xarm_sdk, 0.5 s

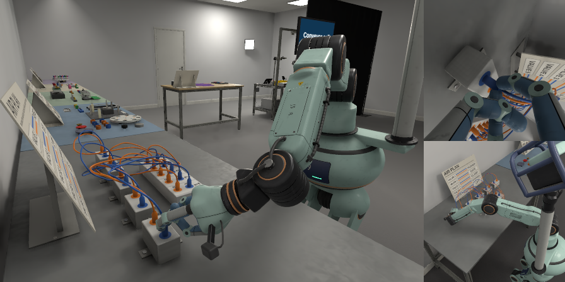R 707 122 71, 56 -63 -54, 23 -51 83, 18, tips 0 29 102, 11 6 143, -7 7 142. Base. Camera 876 538 390, -53 -80 -30, -84 55 1
arm.set_servo_cartesian([707.0, 122.0, 70.9, 123.0, -7.9, 36.2])
arm.set_gripper_position(106)
arm.move_thumb(0.0, 28.6, 102.2)
arm.move_index(11.0, 5.7, 143.4)
arm.move_middle(-7.0, 6.5, 142.2)
base.move(0.0, 0.0, 0.0)

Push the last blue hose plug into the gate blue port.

arm.set_servo_cartesian([708.2, 120.0, 70.9, 123.5, -7.4, 36.1])
arm.set_gripper_position(53)
arm.move_thumb(0.0, 28.5, 102.3)
arm.move_index(4.4, 0.9, 134.5)
arm.move_middle(-3.8, 2.7, 136.0)
base.move(0.1, 0.1, 0.0)
